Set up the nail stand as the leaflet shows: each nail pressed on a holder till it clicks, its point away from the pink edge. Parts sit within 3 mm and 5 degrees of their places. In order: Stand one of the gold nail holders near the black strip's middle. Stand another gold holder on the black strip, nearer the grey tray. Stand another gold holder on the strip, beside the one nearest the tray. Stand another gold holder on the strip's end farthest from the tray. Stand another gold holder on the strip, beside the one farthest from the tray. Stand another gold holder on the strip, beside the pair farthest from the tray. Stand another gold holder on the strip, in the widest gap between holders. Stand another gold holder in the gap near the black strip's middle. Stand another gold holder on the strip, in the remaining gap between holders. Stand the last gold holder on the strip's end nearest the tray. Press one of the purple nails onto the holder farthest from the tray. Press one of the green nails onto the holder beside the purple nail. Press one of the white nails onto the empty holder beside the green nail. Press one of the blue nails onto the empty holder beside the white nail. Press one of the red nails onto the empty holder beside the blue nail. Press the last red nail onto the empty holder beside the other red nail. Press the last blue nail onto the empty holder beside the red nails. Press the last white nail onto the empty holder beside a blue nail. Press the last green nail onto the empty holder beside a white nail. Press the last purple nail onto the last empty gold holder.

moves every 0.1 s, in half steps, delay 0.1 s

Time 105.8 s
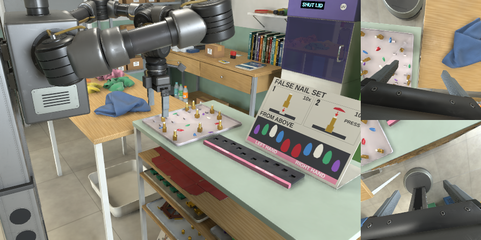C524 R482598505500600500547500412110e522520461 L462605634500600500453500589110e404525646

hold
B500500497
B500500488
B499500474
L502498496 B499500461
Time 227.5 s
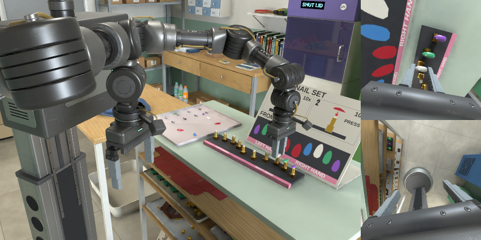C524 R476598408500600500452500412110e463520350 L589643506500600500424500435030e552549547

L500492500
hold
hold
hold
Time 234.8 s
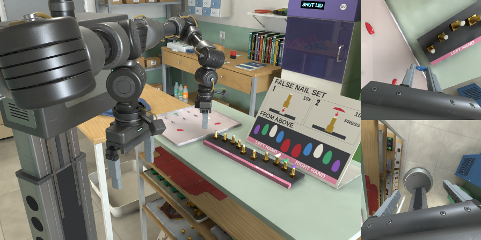C524 R476598408500600500452500412110e463520350 L529640562501600500491500400028e507544611

L603494401500540500500e610504409
L601496401500540498500
L603498401500540498500
L603500401500540498500
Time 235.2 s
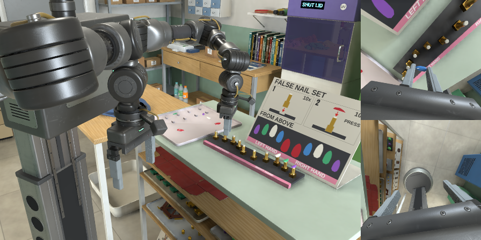C524 R476598408500600500452500412110e463520350 L550639542499600500462500407028e530546593

L603502405500540498500
L596502410500542498500e560496395
L581502425500538498500
L566500440500534498500
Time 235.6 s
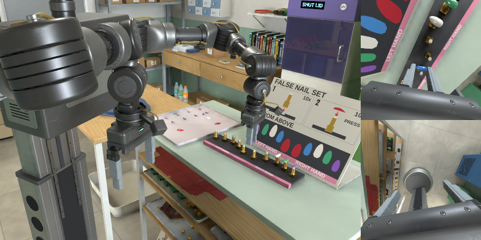C524 R477598408500600500452500412110e463520350 L570639522499600500438500422028e545546571

L542504460498526500500
L526506476498518500500
L513504491
hold
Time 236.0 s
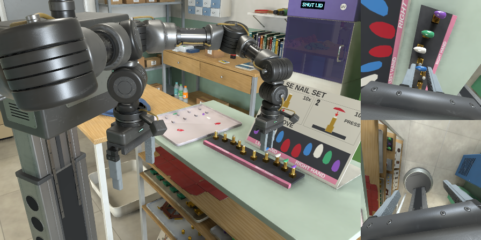C524 R476598408500600500452500412110e463520350 L580640512500600500424500435028e550546559

L498500500500500498500
L498500500
hold
L500504502
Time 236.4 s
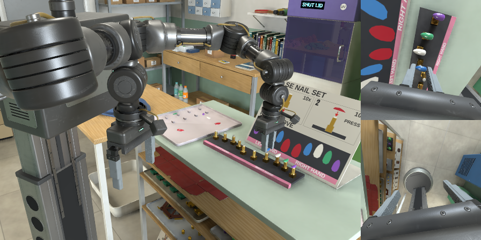C524 R476598408500600500452500412110e463520350 L581640512501600500423500436028e550546558

L500510504500498500500
L500516504500496500500
L500518502
L500514500
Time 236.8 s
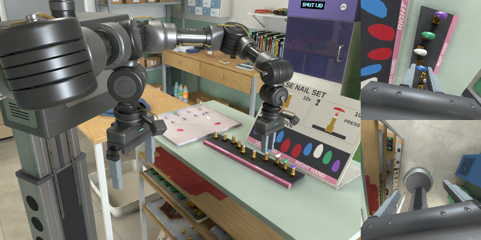C524 R476598408500600500452500412110e463520350 L581642512500600500424500435028e550548558

L500510500
L500508502
L500504502
L500500502
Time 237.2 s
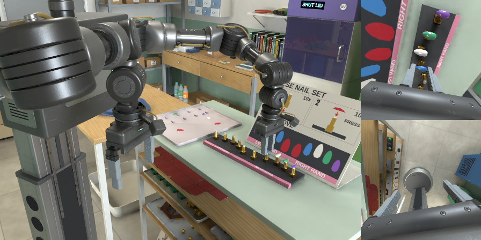C524 R476598408500600500452500412110e463520350 L581643513501600500424501435028e550548558

L500494500
L500492500
L500492500
hold
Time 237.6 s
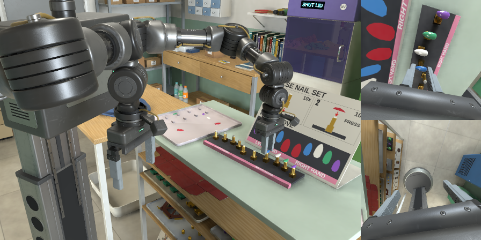C524 R477598408500600500452500412110e463520350 L581642513500600500424500435028e550548558

hold
hold
hold
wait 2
L498500502
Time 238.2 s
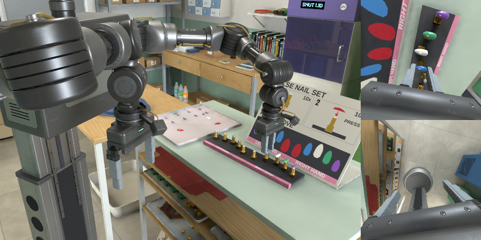C524 R476598408500600500452500412110e463520350 L581642513500600500424500435028e550548558

hold
hold
hold
L500504500
L500508500500500502514
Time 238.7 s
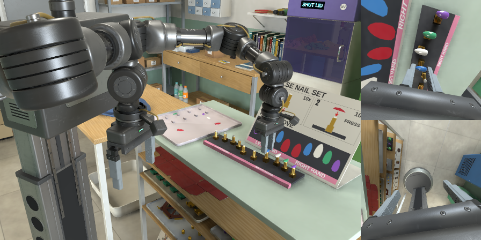C524 R476598408500600500452500412110e463520350 L581642513501600500424500435028e550548559

L500508500500500500509
hold
L498502502502500500500
L498498502
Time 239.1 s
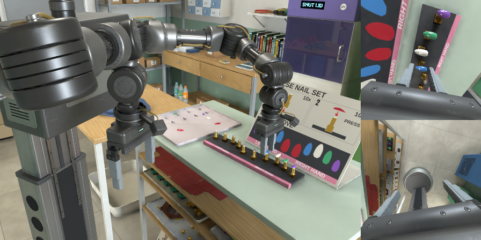C524 R476598408500600500452500412110e463520350 L581643513501600500424500435037e550548559

L491490507500502500500
L480480520500504500500
L458478546500506500500
L435480573500508500505
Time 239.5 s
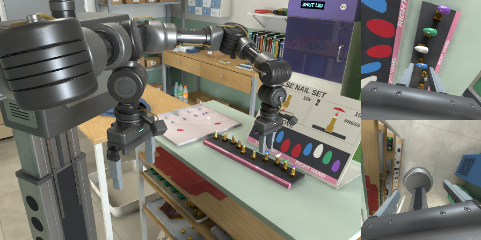C524 R477598408500600500452500412110e463520350 L579642515500600500423500436037e549547561

L417488593500510500500
L411492600500510500500
L416498605500508502500
L428502610500508502500
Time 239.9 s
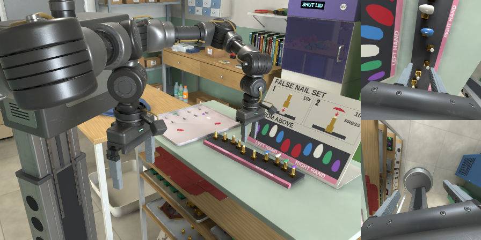C524 R476598408500600500452500412110e463520350 L564639532501600500419501441042e539546581

L443504619500508502500
L454502628500510500500
L466500632500510500500
L474500632500508502500
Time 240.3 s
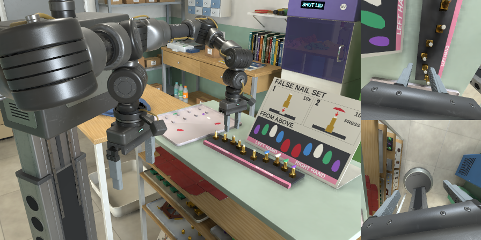C524 R477598408500600500452500412110e463520350 L552639556501600500416501446042e521545601

L478502631500508502500
L478504633500508500500e413498548
Re500500500 L477512622502510500500e424502537
L480520615502508500500
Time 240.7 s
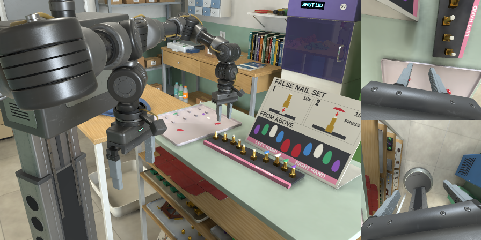C524 R476598408500600500452500412110e463520350 L547639582500600500413500451042e503543614

L486530591500508500500
L488536569500508500500
L495532538
L499524516502504498500
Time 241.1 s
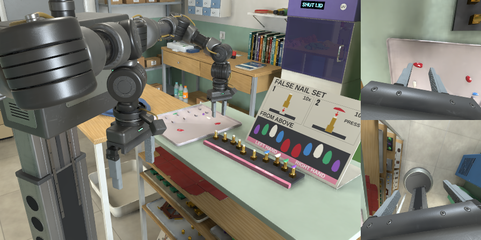C524 R476598408500600500452500412110e463520350 L544645602500600499410499456042e495543618

L500512504
L498504502
hold
hold
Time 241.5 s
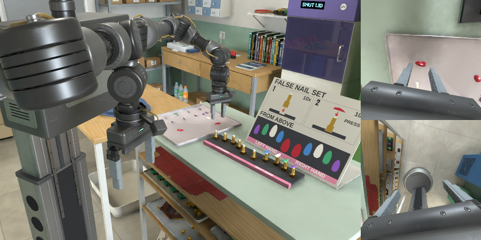C524 R476598408500600500452500412110e463520350 L544648604500600500409500458042e496543617

L500512500500498500500
L502524500500496500500
L502532500
L500530500
